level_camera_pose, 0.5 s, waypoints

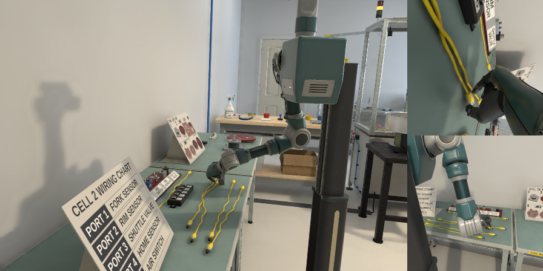R 85 519 1554, 29 71 64, -91 1 41, 14, tips 15 26 124, 15 68 125, 6 43 73, -10 40 64, -21 39 58. Base. Camera 535, 1 18 98, 100 -3 0
R521630639529571564409501541014t500500500i500500500m500500500r500500500l500500500 B500500500

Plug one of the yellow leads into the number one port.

R521624638529571564409501541014t500501500m500501501r500500502l500500501
